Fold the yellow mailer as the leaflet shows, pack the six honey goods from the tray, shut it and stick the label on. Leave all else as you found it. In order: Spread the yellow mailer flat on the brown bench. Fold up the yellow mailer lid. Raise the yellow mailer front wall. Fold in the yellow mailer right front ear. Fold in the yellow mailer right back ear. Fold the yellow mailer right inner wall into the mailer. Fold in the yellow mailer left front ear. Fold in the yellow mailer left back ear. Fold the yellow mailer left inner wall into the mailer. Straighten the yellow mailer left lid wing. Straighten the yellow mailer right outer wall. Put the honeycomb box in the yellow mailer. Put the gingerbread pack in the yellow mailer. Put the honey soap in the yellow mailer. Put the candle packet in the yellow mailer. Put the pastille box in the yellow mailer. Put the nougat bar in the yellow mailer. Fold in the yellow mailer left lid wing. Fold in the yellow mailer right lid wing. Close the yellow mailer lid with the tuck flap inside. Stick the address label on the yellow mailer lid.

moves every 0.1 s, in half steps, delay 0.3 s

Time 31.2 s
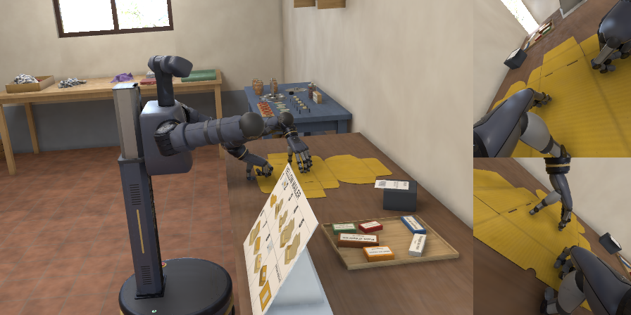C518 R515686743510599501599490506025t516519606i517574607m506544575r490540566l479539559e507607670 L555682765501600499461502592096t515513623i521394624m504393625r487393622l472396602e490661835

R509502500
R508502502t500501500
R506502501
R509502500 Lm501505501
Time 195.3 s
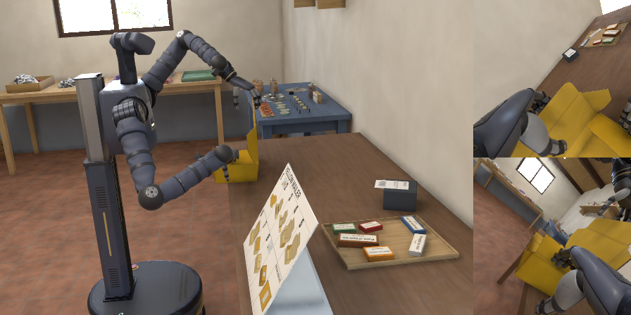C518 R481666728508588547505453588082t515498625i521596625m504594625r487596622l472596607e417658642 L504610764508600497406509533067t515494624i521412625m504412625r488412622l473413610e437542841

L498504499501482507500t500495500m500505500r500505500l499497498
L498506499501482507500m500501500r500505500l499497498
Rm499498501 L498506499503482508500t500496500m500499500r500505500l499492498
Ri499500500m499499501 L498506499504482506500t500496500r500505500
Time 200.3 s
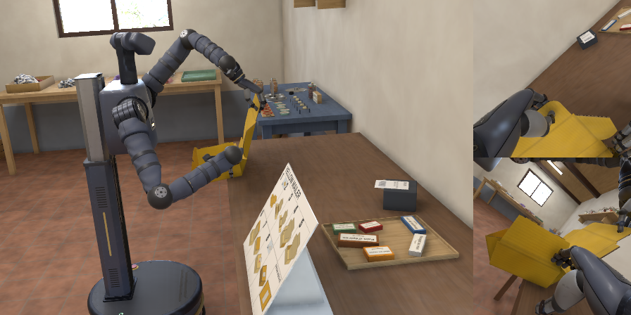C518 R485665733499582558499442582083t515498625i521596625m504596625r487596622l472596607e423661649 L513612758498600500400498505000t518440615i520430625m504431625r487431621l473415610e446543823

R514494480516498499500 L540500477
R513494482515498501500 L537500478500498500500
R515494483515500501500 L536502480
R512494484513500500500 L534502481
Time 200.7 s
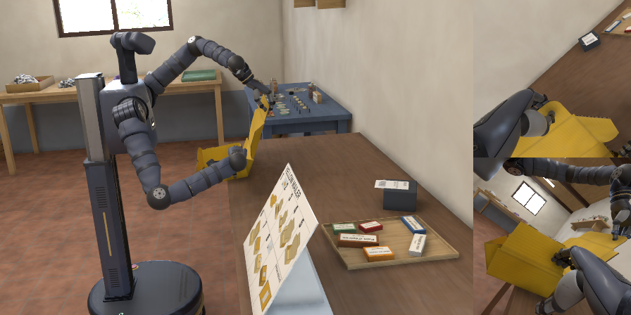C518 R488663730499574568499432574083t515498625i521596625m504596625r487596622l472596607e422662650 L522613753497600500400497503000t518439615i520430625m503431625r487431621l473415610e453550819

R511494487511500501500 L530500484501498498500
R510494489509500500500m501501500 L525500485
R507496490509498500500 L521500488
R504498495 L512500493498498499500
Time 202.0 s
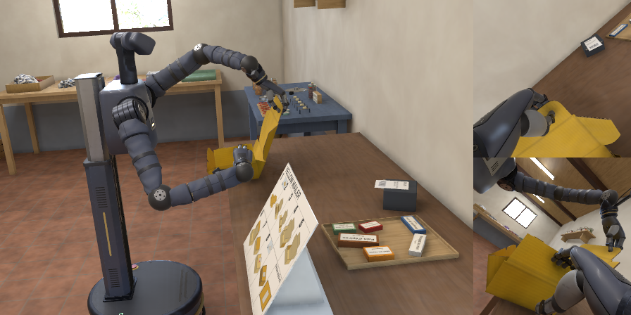C518 R492660725498562579498421562083t515498625i521596625m504596625r487596622l472596607e423664653 L534613747497600500400497501000t518440615i520430625m504431625r487430621l473416610e458556809

hold
L489496504500500491500
L478492505499500484500
R498498499 L472492507500500482500e483478530
L472496507499500484500e488486530
R500500500 L477500507499500484500e489492528
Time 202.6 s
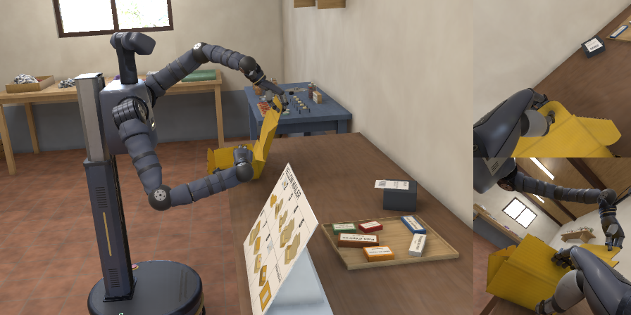C518 R492660725498562579498421562083t515498625i521596625m504596625r487596622l472596607e423664653 L532612747503600499400503501000t518440615i520430625m504431625r487430621l473416610e456553812

Rm500501500 L481502506499500484500e492496525
L482504505498500486500e494498522
L479504506498500486500e495498520
L474506503499500484500
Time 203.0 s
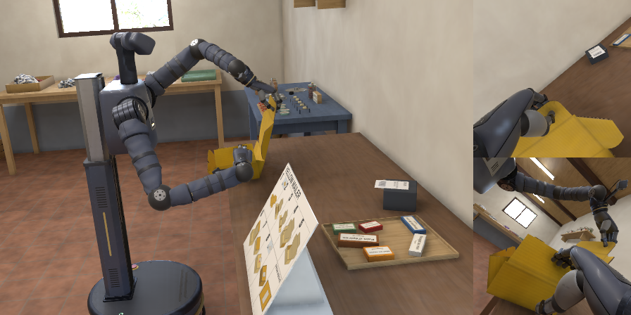C518 R492660724498562579498421562083t515498625i521596625m504595625r487596622l472596607e423664653 L527612749516599498401516502000t518440615i520430625m504431625r487430621l473416610e454551818

L469506500499500484500
L466508497501500485500e497500510
L466506497503500486500e506510512
L465508499501500485500
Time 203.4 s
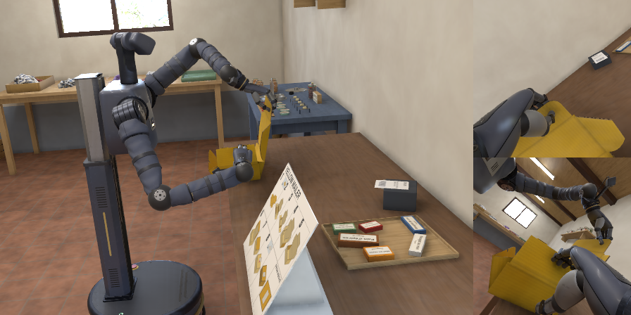C518 R492660724498562579498421562083t515498625i521596625m504596625r487596622l472596607e423664653 L522613749527596496404527502000t518440615i520430625m504431625r487430621l473416610e452550822

L465510499501498485500
L461510499502498483500
L459510498502500483500
L472510498501500489500
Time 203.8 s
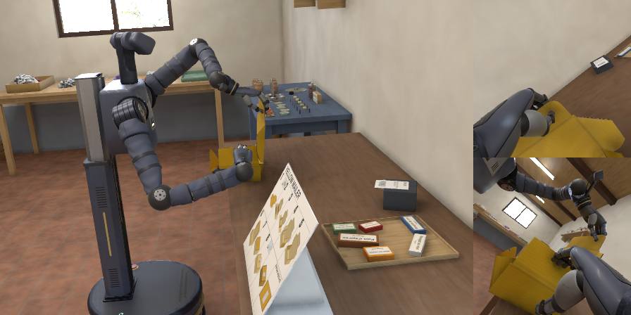C518 R492660725498562579498421562083t515498625i521596625m504596625r487596622l472596607e423663653 L515614749538593497407538502000t518440615i520430625m504431625r487430621l473416610e453551824

hold
hold
Ri500499501
hold
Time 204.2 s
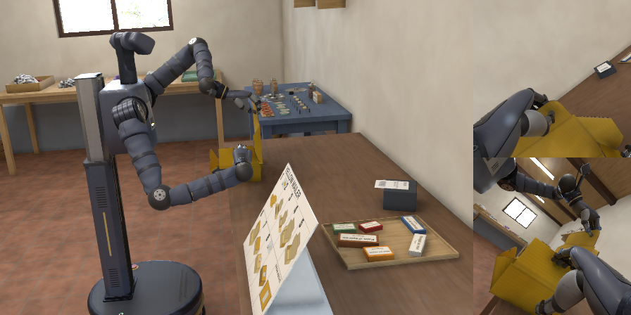C518 R492660725498562579498421562083t515498625i521596625m504596625r487596622l472596607e423663653 L510615748546589497411546502000t518439615i520430625m504431625r487430621l473416610e453550823

R500500500
R494500504
R488500507500498500500i500500499 L498506499
R485500508 L487508498502500496500
R487500509500496500500 L474510499503500490500m501513494r500503500l500501500
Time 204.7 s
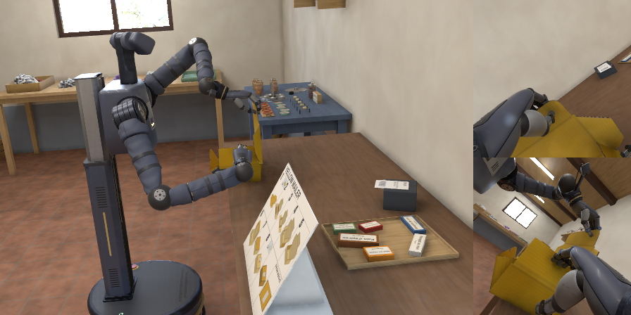C518 R492660725498562579498421562083t515498625i521596626m504596625r487596622l472596607e423664653 L510615748546589498411546502000t518439615i520430625m504431625r487430621l473416610e453550823

R485500508 L466510497502500487500e498492481
R485500508500498500500 L464510496502500487500e500494478
R490500506m501500500 L464512496502500487500i500517495r501504499l500501500e510510485
R497500505 L466512497502500487500e519524489
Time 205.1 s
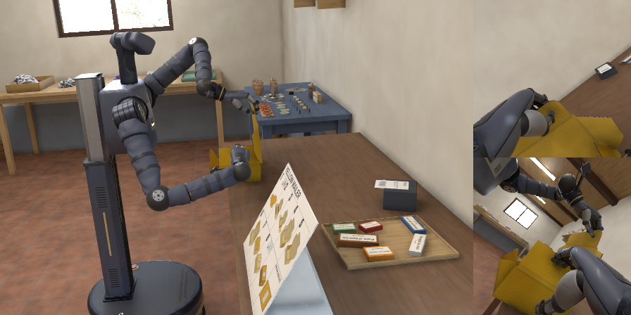C518 R489660726496562579497421562083t515498625i521596625m504596625r487596622l472596607e421664652 L506615748551586498414551502000t518439615i520430625m504431624r487430621l473417610e452549821

R497502510 L470512497501500489500e517520488
R495504520 L475512497501500494500
R495508524m499501501
R495510524 L495508497502500501500
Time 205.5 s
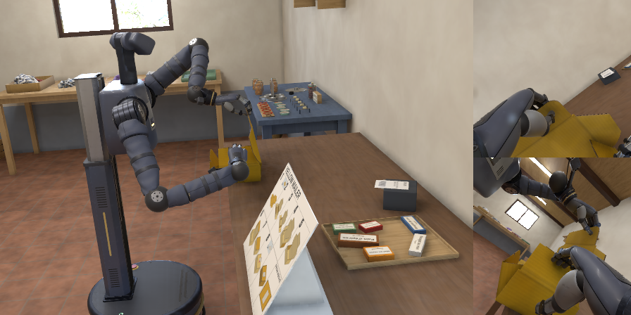C518 R487660728496562579496421562083t515498625i521596625m505595625r487596622l472596607e420665653 L499616748560580498420560502000t518439615i521430625m504431624r488430621l473418610e455552818

R495510524m499501501 L498508499
R498510523497498501500
R498512521496498500500e504506515
R499514520494500499500
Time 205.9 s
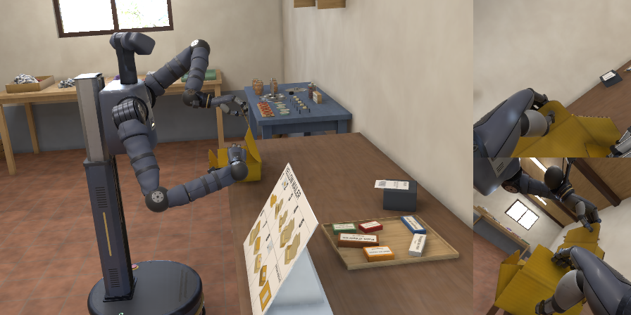C518 R486661732496562579497421561083t515498625i521596625m504596625r487596622l472596607e420666655 L497616748562578499422562502000t518439615i521430625m504431624r488431621l473418610e455552817

R500516518494500499500
R499518515494500499500
R500520513494500499500
R499522511494500499500m501500500
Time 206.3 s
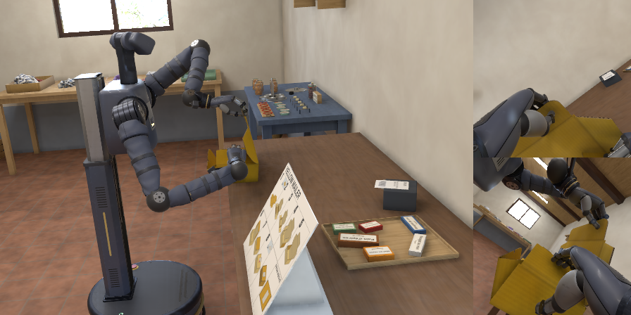C518 R485664736495564577496423564083t515498625i521596625m503596626r487596622l472596607e421667657 L496617747562579498421562503000t518440615i521430625m504431624r488430621l473418610e455552817

hold
R499508502497500501500m501499500
Ri500500501
Ri500499501m501498500
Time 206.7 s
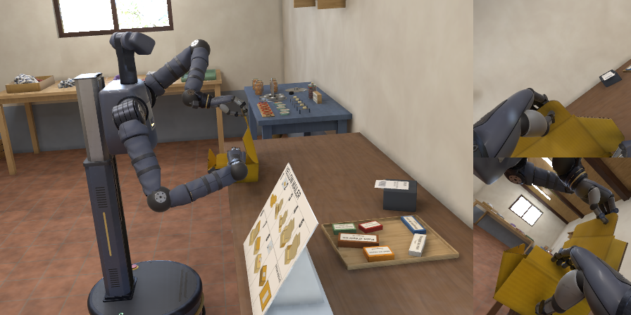C518 R485668739496567574496425566084t515498625i521596625m504597625r487596622l472596607e421667658 L496617747562579498421562503000t518440615i521430625m504431624r488430621l473418610e455552817

Rm501497500
hold
Rm500496500
R499508502496500500500
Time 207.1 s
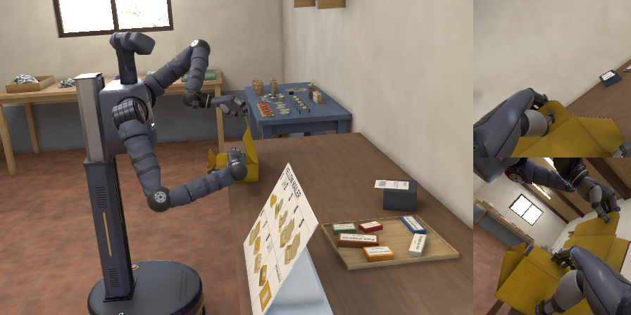C518 R485668739496567574496425567085t515498625i521597625m504598625r487596622l472596607e421667658 L496617747562579498421562503000t518440615i521430625m504431624r488430621l473418610e455552817

R496510503496502500500i500498500m500496500
R495512502496502500500m500495500
R496512500496502500500
R495514502493500501500i500497501
R495514502493500501500m501493501
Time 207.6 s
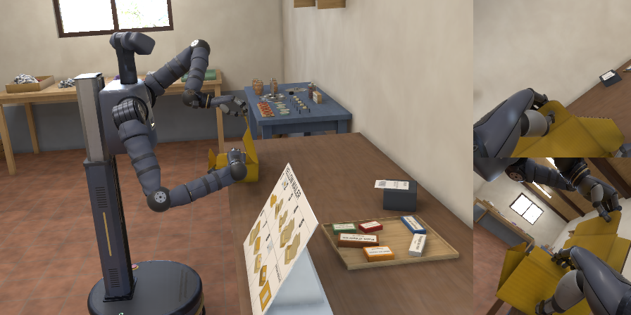C518 R485669739497568574497426567085t515498625i521597625m504598625r487596622l472596607e420667657 L496617748562579498421562503000t518440615i521430625m504431624r488430621l473418610e455552817

R496514503494500499500i501495501
R495514502494502499500m501493501
hold
Ri501495501
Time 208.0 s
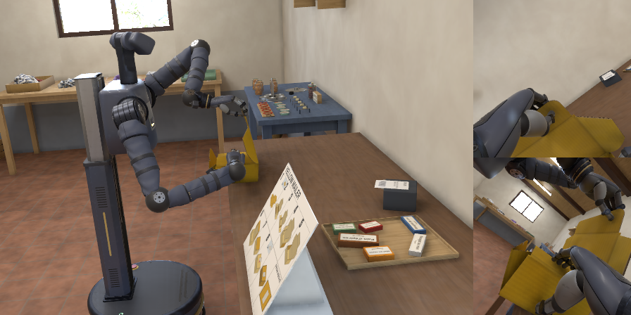C518 R485670739498569572497428569085t515498625i520597625m504598625r487596622l472596607e419667656 L496617748562579498421562503000t518440615i521430625m504431624r488430621l473418610e455552817

Ri501494501m502491501 Lt502484489l500501500
hold
Ri502493501
Rm501490501
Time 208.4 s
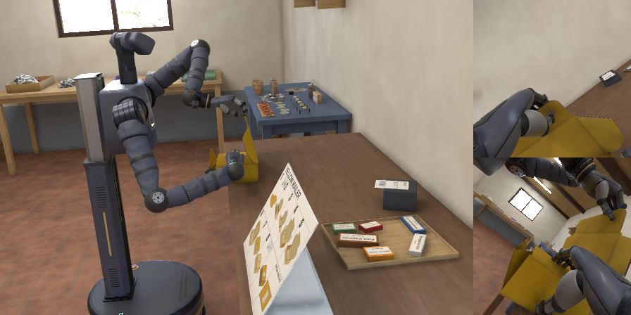C518 R484670739499570572498428570085t515498625i520598625m504598625r487596622l472596607e419667656 L496617748562579498421562503000t518440615i521430625m504431624r488430621l473418610e455552817

Li500516495r500504500
Ri501492502m501489501 Lt501492495i500508498m500506497r500502500
Ri501492501 Lt500501500i500499500m500499500r500500499
Lt500502500i500498500m500499500r500498500l500498500
Ri501492501m501489500 Lt500503501i500498500m500498500r500497500l500497500
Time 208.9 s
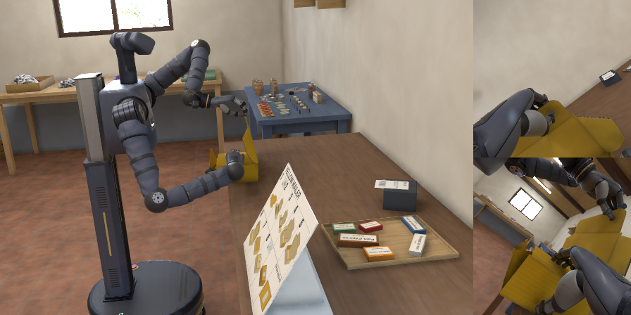C518 R484670739499570572498428570085t515498625i521597625m504598625r487596622l472596607e419667656 L496617748562579498421562503000t518440615i521430625m504430624r488430622l473419610e455552817

Lt500504501i500497500m500497500r500496500l500495500
Rm502488500 Lt498522506i500492500m500491500r500492500l501495500
R497512501 Lt498539508i500481500m500483501r500486500l500489497
Lt498546508i500471499m500477501r500479500l499488495
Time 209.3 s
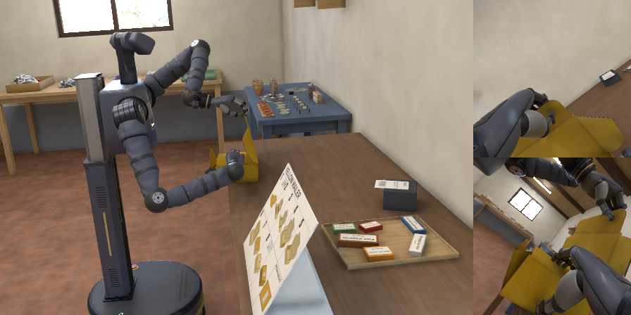C518 R484670739499570572498428570084t515498625i521597625m504597625r487596622l472596607e419667656 L496617747561579499421561503000t518442616i521426625m504428624r488427622l472416610e455552817

Ri501492502m501488500 Lt499535504i500483500m500485501r500485500l500487494
Lt499520501i500498500m500495500r500494500l500488494
Ri500492501 Lt500509499i500508500m500503499r500502500l501490495
Rm501487500 Li500508500m500505499l500494497
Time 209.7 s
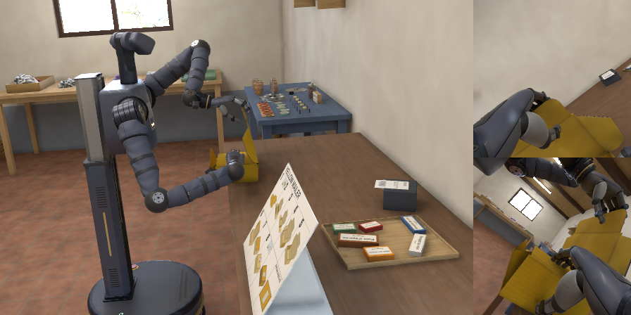C518 R485670739499569572498428569084t515498625i522596625m504597625r487596622l472596607e419667656 L497617747561579499421561503063t515483625i521401625m504407626r488409622l472405607e455552817

Li500506500m500503500l499500500
R496512500495498502500i500492501 Li500504500l499503502
L522492500500500509500l500505503
Ri500492501 L555478502500500522500l500506503
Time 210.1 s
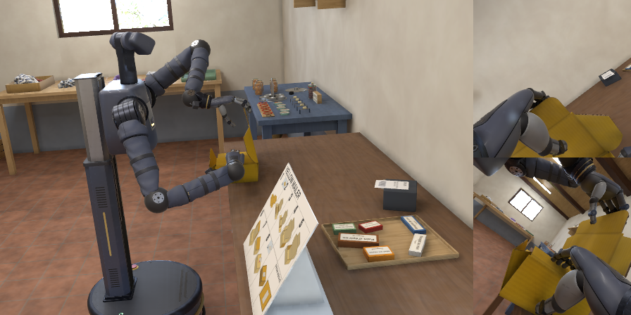C518 R484670739499569572498428569084t515498625i521596625m504597625r487596622l472596607e419667656 L497617747561579499421561503073t515496624i521407625m504409625r488408622l473394601e455552817

R498514499 L562450510499506524500l500506503e475484557
L542422518499514520500i500499500l500505503e458472568
L523414522501520516500i500499500l500504502e454474571
Rm500487500 L514426522502522514500l500505502e460486565
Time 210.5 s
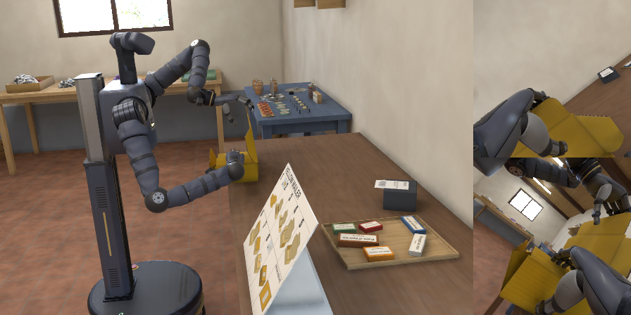C518 R484670739498569572498428569083t515498625i521596625m504597625r487596622l472596607e419667656 L504614748553585499415553503072t515497624i521410625m504409625r488408622l472401605e453551824

L507454521503524512500l500503501e469498559
L497484521504528511500e477510558
L488500521502532510500e479516557
Rm501486499 L478506523502532510500
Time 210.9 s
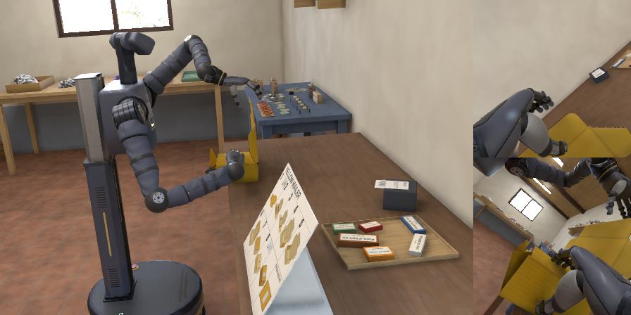C518 R484670740498569572498428569083t515498625i521596625m504596625r487596622l472596607e419667656 L508598752541591493411542516072t515497624i521410625m504409625r488408622l472408608e444548838

L469508523505530509500
L464508520505532509500
L461508517505532509500
L461510517505532509500
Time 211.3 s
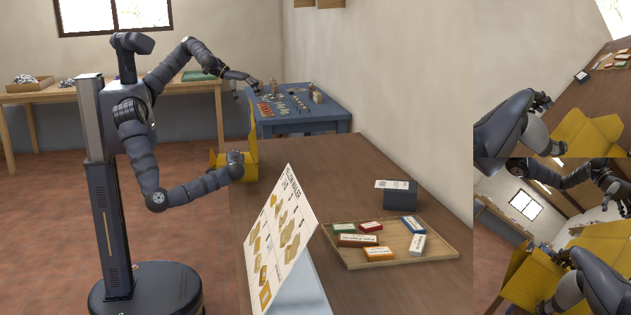C518 R484670740498570572498428569083t515498625i521596625m504596625r487596622l472596607e419667656 L504598757532594487414535538072t515497624i521410625m504409625r488408622l473411609e440551849

Rm501487500 L462512515503532508500
L463516513503532508500
L463520511502532505500e486524529
L464522509501532503500e489528528
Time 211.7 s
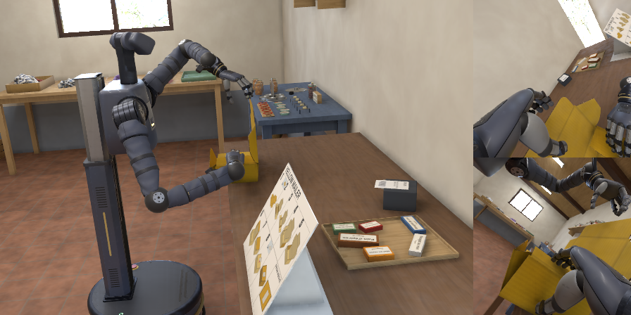C518 R484670740498569572498428569083t515498625i521596625m504596625r487596622l472596607e419667656 L495600760523596484424528558072t515497624i521410625m504409625r488408622l473411609e435556859

Ri501493501 L465530508502532501500
L467538508502532501500
L467546508501532503500
L465550508499534502500
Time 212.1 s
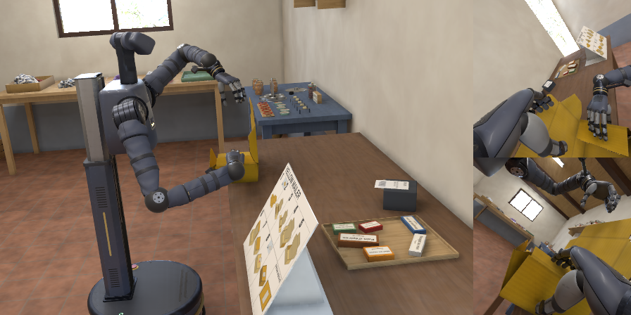C518 R484670740498570572498428569083t515498625i521596625m504596625r487596622l472596607e419667656 L486604763516597480439526575072t515497624i521410625m504409625r488408622l473411609e433563865

L463556507500534500500
L463558508502532501500
L464560509502532501500
L463562507500534500500e501546512
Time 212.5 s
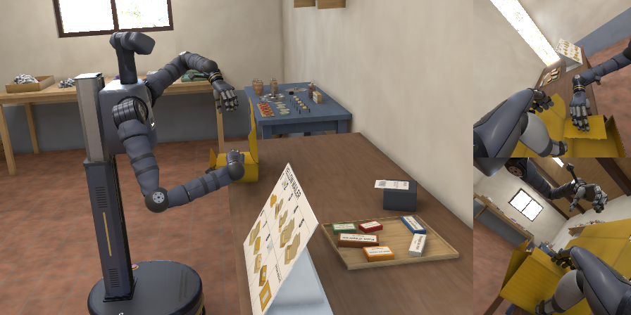C518 R484670740498570572498428569083t515498625i521596625m504596625r487596622l472596607e419667656 L477616764510597477462525589072t515497624i521410625m504409625r488408622l473411609e433574870

L462562506500532500500
L461562508500528500500
L457562506500522500500
L450566502500514500500
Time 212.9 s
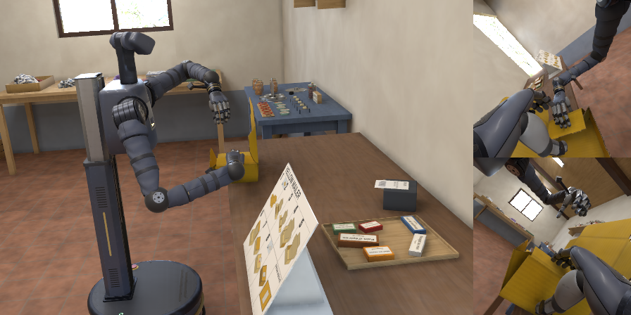C518 R484670740498570572498428570083t515498625i521596625m504596625r487596622l472596607e419667656 L468629766504597476484524596072t515497624i521410625m504409625r488408622l473411609e433584873

L445570500499510497500e489522508
Rm501486501 L440570495499508497500
L443572494499508497500
Ri501494501 L450576493499506497500
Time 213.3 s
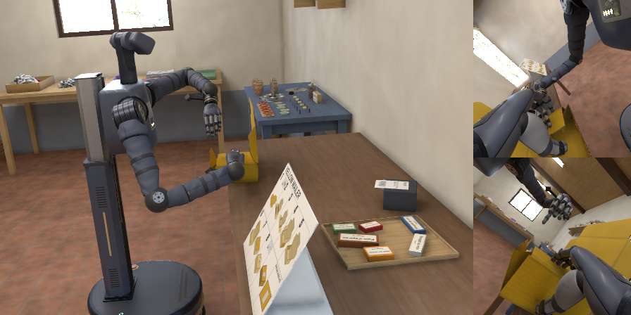C518 R484670740498570572498428569083t515498625i521596625m504596625r487596622l472596607e419667656 L459642767502597475496525597072t515497624i521410625m504409625r488408622l473411609e431591876

L464580496499506497500
L478580496499506497500e513536491
Rm501487500 L490582497499504497500e517534488
Ri500494501 L500586500
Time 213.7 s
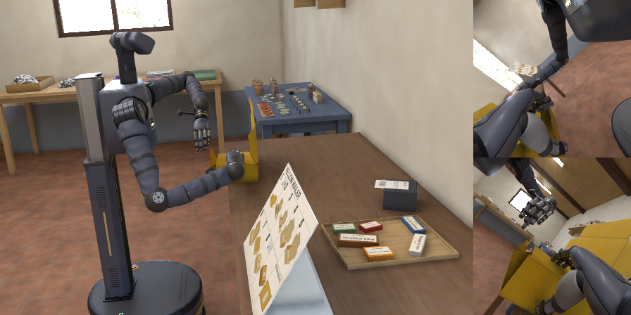C518 R484670739498569572498428569083t515498625i521595625m504596626r487596622l472596607e419667656 L447658766503597474501526597072t515497624i521410625m504409625r488408622l473411609e431598876

L508566502
Rm501486499 L517532502
L524508501
L526500501
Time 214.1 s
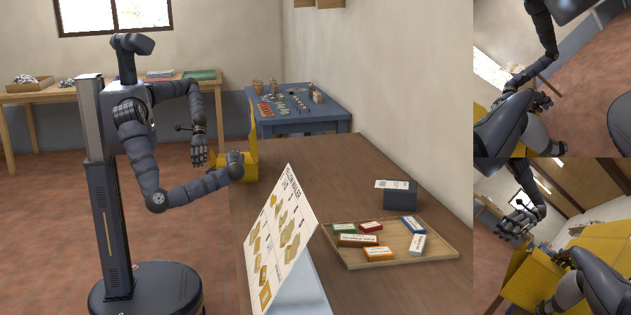C518 R484670739498569572498428569083t515498625i521596626m504596626r487596622l472596607e419668656 L446677766503596474504526596072t515497624i521410625m504409625r488408622l473411609e434606873

L524498501l499497499
R498508499m501490500 L521498499
Ri500498500m501492500 L518498500l499496499e506494496
Rm501494500 L513500500l498495498
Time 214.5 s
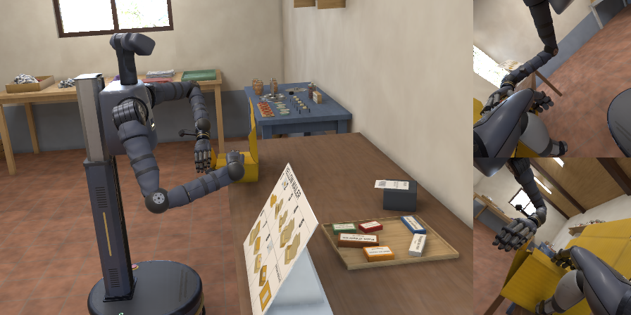C518 R484671740498570571498429570080t515498625i521593626m504592625r487596622l472596607e419668656 L450678766503596474504526596072t515497624i521410625m504409625r488408622l474411609e435606872

Ri500501500m500496500 L509500500
Ri500502500m500498500
Ri500503500m500499500 Ll499500500
Ri500503500m500500499 Ll499501501
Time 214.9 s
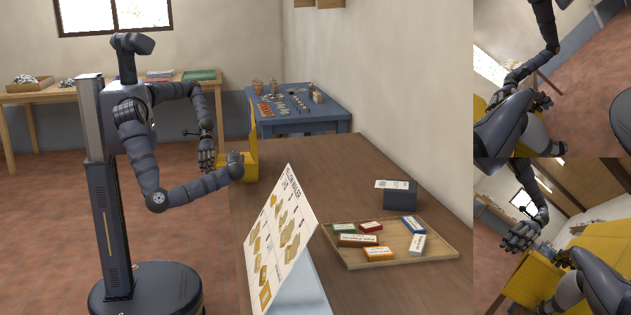C518 R484671740498571571498429571078t515498625i521592626m505589625r487596622l472596607e419667656 L453677766503596474504526596072t515497624i521410625m504409625r488408622l473406607e436606872

Ri500503499m500501500
Rm500502500
hold
Rt500502500i500497500m500498500r500497500l500497501
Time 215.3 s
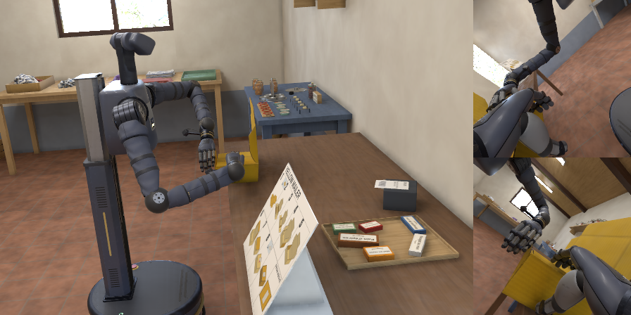C518 R484671739498571570498429571080t515498625i521595626m504591625r487596622l472596607e419667656 L454677766504596474504526596072t515497624i521410625m504409625r488408622l473406607e436606872

R499502502489500499500t500511500i500488500m500499500r500488500l500489502
R499500502476500499500i500487500r500488500l500489502
R499500502470500499500t500510499i500501500r500489500l500495501
R499500502470500499500t500502500i500497500m500498500r500498500l500502500 Ll499501500
